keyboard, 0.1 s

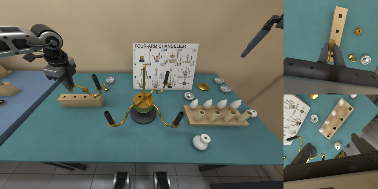R 351 117 244, 8 98 20, 77 7 -64, 110. L -345 296 349, -21 98 3, 6 -2 100, 15. Base. Head 0 46. Camera 474, 0 72 70, 100 0 0

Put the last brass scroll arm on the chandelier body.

L> d11 r3 s4 q7 x15
